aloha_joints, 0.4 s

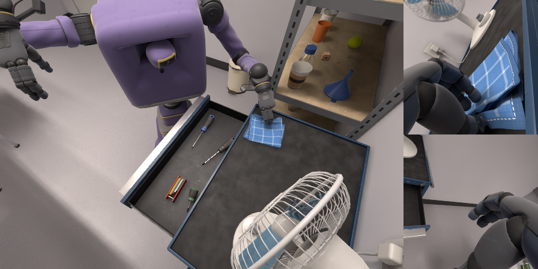R joints 122 58 -75 112 -92 98 -127, 438 -280 477, 0 0 -100, 100 0 0, 83, tips 17 -11 104, 26 92 107, 7 92 107. L joints -3 32 11 123 24 -56 -6, 470 393 130, 43 21 -88, -90 23 -38, 17, tips 15 -24 106, 26 -57 107, 7 -57 107. Torso joints 409. Camera 903 47 772, -55 8 -83, 22 97 -6
[-0.059, 0.555, 0.188, 2.151, 0.418, -0.973, -0.101, 0.21, 0.015, -0.024, 0.106, 0.026, -0.057, 0.107, 0.007, -0.057, 0.107, 2.122, 1.021, -1.316, 1.957, -1.604, 1.712, -2.218, 1.00, 0.017, -0.011, 0.104, 0.026, 0.092, 0.107, 0.007, 0.092, 0.107, 0.409]

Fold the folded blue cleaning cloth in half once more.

[-0.080, 0.561, 0.214, 2.146, 0.475, -0.961, -0.094, 0.01, 0.016, -0.031, 0.106, 0.026, -0.048, 0.107, 0.007, -0.048, 0.107, 2.122, 1.021, -1.316, 1.956, -1.604, 1.713, -2.218, 1.00, 0.017, -0.011, 0.104, 0.026, 0.092, 0.107, 0.007, 0.092, 0.107, 0.409]
